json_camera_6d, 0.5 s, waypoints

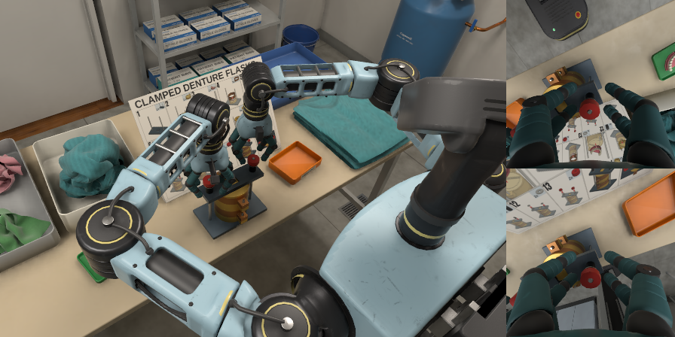R -3 -40 1008, -7 67 74, 97 -14 21, 38, tips 19 -27 131, 19 27 131, -19 28 131, -19 -28 131. L -103 41 925, -7 67 74, -97 12 -19, 38, tips 19 27 131, 19 -27 131, -19 -29 131, -19 28 131. Base. Camera 900, 7 -67 -74
{"right": {"position": [-0.003, -0.040, 1.008], "rotation": [-0.250, -0.732, 0.634, 0.966, -0.144, 0.215], "gripper": 0.038, "thumb": [0.019, -0.027, 0.131], "index": [0.019, 0.027, 0.131], "middle": [-0.019, 0.028, 0.131], "ring": [-0.019, -0.028, 0.131]}, "left": {"position": [-0.103, 0.041, 0.925], "rotation": [0.216, 0.734, -0.644, -0.974, 0.117, -0.193], "gripper": 0.038, "thumb": [0.019, 0.027, 0.131], "index": [0.019, -0.027, 0.131], "middle": [-0.019, -0.029, 0.131], "ring": [-0.019, 0.028, 0.131]}, "base": [0.000, 0.000, 0.000]}

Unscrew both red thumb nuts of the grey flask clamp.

{"right": {"position": [0.018, -0.032, 1.003], "rotation": [0.881, -0.312, 0.356, 0.469, 0.676, -0.568], "gripper": 0.039, "thumb": [0.019, -0.028, 0.131], "index": [0.019, 0.028, 0.131], "middle": [-0.019, 0.028, 0.131], "ring": [-0.019, -0.029, 0.131]}, "left": {"position": [-0.123, 0.034, 0.931], "rotation": [-0.897, 0.283, -0.338, -0.437, -0.683, 0.585], "gripper": 0.040, "thumb": [0.019, 0.028, 0.131], "index": [0.019, -0.028, 0.132], "middle": [-0.019, -0.028, 0.131], "ring": [-0.019, 0.029, 0.131]}, "base": [0.000, 0.000, 0.000]}
